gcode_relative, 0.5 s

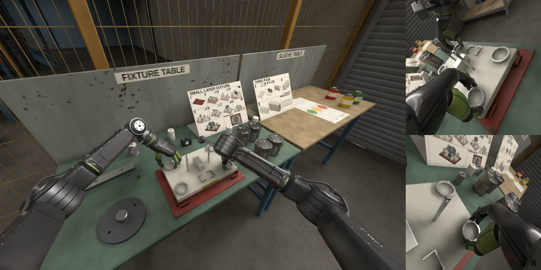R 574 -113 73, 1 0 -100, 87 -50 1, 45, tips 16 19 125, 25 78 126, 6 79 125, -10 43 56, -22 42 51. L 566 155 72, 0 1 -100, -2 100 1, 45, tips 15 -16 124, 23 -76 125, 5 -77 126, -10 -43 56, -22 -42 51. Base. Camera 115 1 581, 80 0 -60, 0 -100 0

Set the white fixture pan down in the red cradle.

T1 G91 G1 X-3.7 Y-2.0 Z-14.9 A0.0 B0.0 C0.0 S29.9
T2 G91 G1 X-2.5 Y-1.6 Z-15.2 A0.1 B-0.1 C-0.2 S29.8
